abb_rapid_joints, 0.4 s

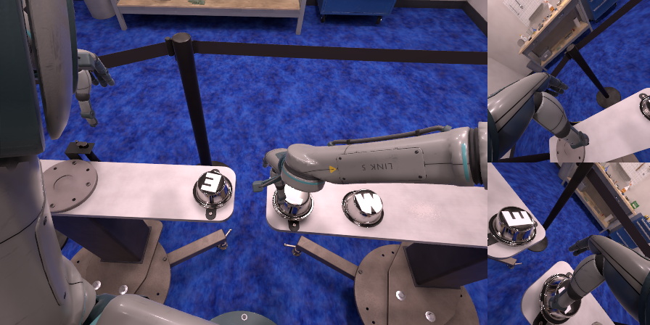R joints 116 16 49 111 48 45 -109, 485 51 111, -2 -4 -100, 86 50 -4, 93, tips 15 -10 122, 24 104 119, 6 105 123, -9 31 78, -18 32 70. L joints 165 -19 -48 126 -125 44 100, 429 418 335, 0 0 -100, -94 -33 0, 93, tips 15 10 122, 21 -103 119, 4 -105 123, -13 -106 119, -28 -102 98. Torso joints 770. Camera 119 21 696, 55 17 -81, 29 -96 0
T_ROB_R: MoveAbsJ [115.7,16.3,49.1,111.3,47.5,45.3,-108.6], vmax, fine, tool0;
T_ROB_R: g_MoveTo 93.1;
T_ROB_R: Set_thumb [15.0,-9.7,122.0];
T_ROB_R: Set_index [23.9,103.7,119.0];
T_ROB_R: Set_middle [5.9,104.7,122.6];
T_ROB_R: Set_ring [-8.6,31.2,78.2];
T_ROB_R: Set_little [-18.4,31.9,69.9];
T_ROB_L: MoveAbsJ [165.1,-18.7,-48.0,125.8,-124.5,44.3,100.4], vmax, fine, tool0;
T_ROB_L: g_MoveTo 93.1;
T_ROB_L: Set_thumb [15.0,9.7,122.0];
T_ROB_L: Set_index [21.3,-103.4,119.1];
T_ROB_L: Set_middle [4.0,-104.9,122.9];
T_ROB_L: Set_ring [-12.6,-105.6,119.4];
T_ROB_L: Set_little [-28.3,-101.5,98.4];
Set_torso [770.3];

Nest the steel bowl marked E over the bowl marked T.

T_ROB_R: MoveAbsJ [113.2,6.1,53.4,105.1,47.7,48.8,-104.8], vmax, fine, tool0;
T_ROB_R: Set_thumb [15.2,-9.2,122.2];
T_ROB_R: Set_index [23.9,104.7,119.0];
T_ROB_R: Set_ring [-8.6,31.4,77.9];
T_ROB_R: Set_little [-18.2,31.9,70.2];
T_ROB_L: MoveAbsJ [165.1,-18.7,-48.0,125.8,-124.6,44.4,100.4], vmax, fine, tool0;
